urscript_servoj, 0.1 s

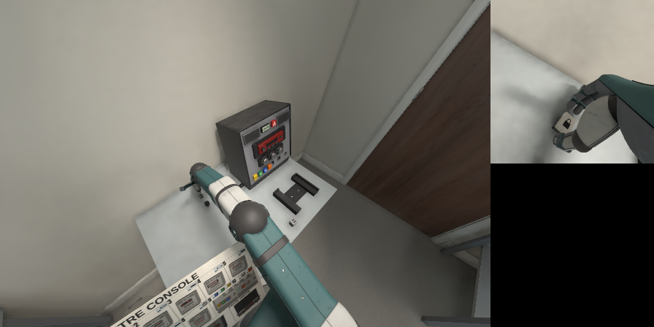R joints -79 70 48 37 9, 181 725 45, -13 -17 -98, 31 93 -21, 46, tips 15 16 124, 21 77 126, 4 77 125. Torso joints 600. Base. Head 42 48. Camera -2 227 790, 50 45 -74, 67 -74 0
servoj([-1.3782, 1.2221, 0.8378, 0.6391, 0.1586])
rq_move(133)
set_thumb([0.015, 0.016, 0.124])
set_index([0.021, 0.077, 0.126])
set_middle([0.004, 0.077, 0.125])
set_torso([0.600])
set_base([0.000, 0.000, 0.0000])
set_head([0.7378, 0.8371])

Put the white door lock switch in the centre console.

servoj([-1.3807, 1.2269, 0.8478, 0.6229, 0.1610])
set_base([0.000, 0.000, 0.0001])
